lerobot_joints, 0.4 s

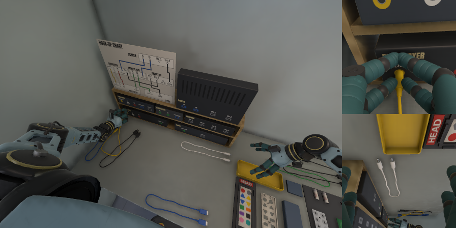R joints 63 46 -85 72 107 -62 -169, 514 -193 923, -4 50 -87, -100 -8 0, 112, tips 19 -66 131, 19 66 131, -19 66 131, -19 -66 131. L joints 28 58 -81 48 -97 -40 -84, 527 556 859, 96 10 -27, 9 -99 -7, 0, tips 19 4 129, 19 -5 130, -19 -9 130, -19 11 131. Torso joints 823. Base. Head 26 49. Camera 120 35 1521, 59 29 -75, 43 -90 0
{"right_j1.pos": 63.1, "right_j2.pos": 45.8, "right_j3.pos": -84.6, "right_j4.pos": 72.5, "right_j5.pos": 107.4, "right_j6.pos": -62.2, "right_j7.pos": -169.3, "right_grip.pos": 100, "right_thumb_x.pos": 18.6, "right_thumb_y.pos": -65.9, "right_thumb_z.pos": 131.1, "right_index_x.pos": 18.6, "right_index_y.pos": 65.7, "right_index_z.pos": 131.2, "right_middle_x.pos": -18.6, "right_middle_y.pos": 65.7, "right_middle_z.pos": 131.2, "right_ring_x.pos": -18.6, "right_ring_y.pos": -65.7, "right_ring_z.pos": 131.2, "left_j1.pos": 27.6, "left_j2.pos": 58.0, "left_j3.pos": -81.3, "left_j4.pos": 48.5, "left_j5.pos": -97.1, "left_j6.pos": -39.6, "left_j7.pos": -84.4, "left_grip.pos": 0, "left_thumb_x.pos": 18.7, "left_thumb_y.pos": 3.9, "left_thumb_z.pos": 128.9, "left_index_x.pos": 18.6, "left_index_y.pos": -5.4, "left_index_z.pos": 129.9, "left_middle_x.pos": -18.6, "left_middle_y.pos": -9.1, "left_middle_z.pos": 130.4, "left_ring_x.pos": -18.6, "left_ring_y.pos": 10.5, "left_ring_z.pos": 130.5, "t1.pos": 823.1, "forward.pos": 0.0, "left.pos": 0.0, "turn_left.pos": 0.0, "pan.pos": 25.7, "tilt.pos": 48.7}

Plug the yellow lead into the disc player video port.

{"right_j1.pos": 63.1, "right_j2.pos": 45.6, "right_j3.pos": -84.6, "right_j4.pos": 72.2, "right_j5.pos": 107.4, "right_j6.pos": -62.3, "right_j7.pos": -169.3, "right_grip.pos": 100, "right_thumb_x.pos": 18.6, "right_thumb_y.pos": -65.8, "right_thumb_z.pos": 131.2, "right_index_x.pos": 18.6, "right_index_y.pos": 65.7, "right_index_z.pos": 131.2, "right_middle_x.pos": -18.6, "right_middle_y.pos": 65.7, "right_middle_z.pos": 131.2, "right_ring_x.pos": -18.6, "right_ring_y.pos": -65.7, "right_ring_z.pos": 131.2, "left_j1.pos": 28.2, "left_j2.pos": 56.8, "left_j3.pos": -81.5, "left_j4.pos": 46.5, "left_j5.pos": -97.9, "left_j6.pos": -40.0, "left_j7.pos": -83.1, "left_grip.pos": 0, "left_thumb_x.pos": 19.0, "left_thumb_y.pos": -17.4, "left_thumb_z.pos": 114.5, "left_index_x.pos": 18.6, "left_index_y.pos": 27.6, "left_index_z.pos": 103.6, "left_middle_x.pos": -18.6, "left_middle_y.pos": 27.1, "left_middle_z.pos": 104.0, "left_ring_x.pos": -18.6, "left_ring_y.pos": -26.6, "left_ring_z.pos": 104.4, "t1.pos": 823.0, "forward.pos": 0.0, "left.pos": 0.0, "turn_left.pos": 0.0, "pan.pos": 25.7, "tilt.pos": 48.7}
